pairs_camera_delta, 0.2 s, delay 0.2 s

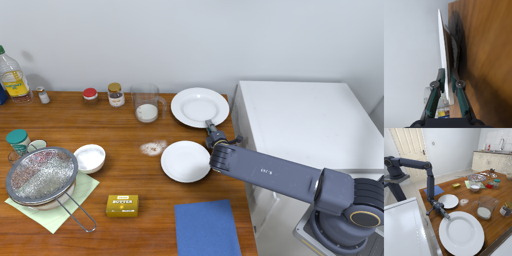R 73 -14 1168, -28 -61 74, -2 78 63, 12. Camera 884, 6 -68 -73

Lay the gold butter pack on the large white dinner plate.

position x=+13 y=+20 z=-48
